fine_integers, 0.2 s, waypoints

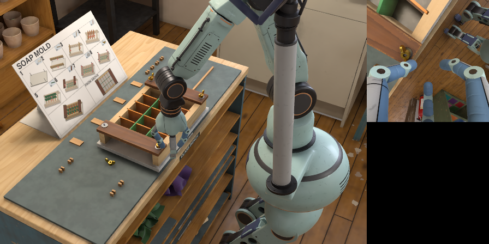R 252 249 116, 0 -1 -100, -100 -9 0, 46, tips 0 -30 147, 27 16 147, -27 16 146. Base. Camera -287 1176 1168, 35 -66 -66, -88 -48 1
25163,24918,11607,23177,-21075,124,4633,0,-3022,14652,2714,1624,14700,-2715,1625,14609,0,0,0

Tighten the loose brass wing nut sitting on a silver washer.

26562,26109,11507,23212,-21056,67,4635,0,-2974,14619,2700,1626,14705,-2789,1643,14613,3,13,0
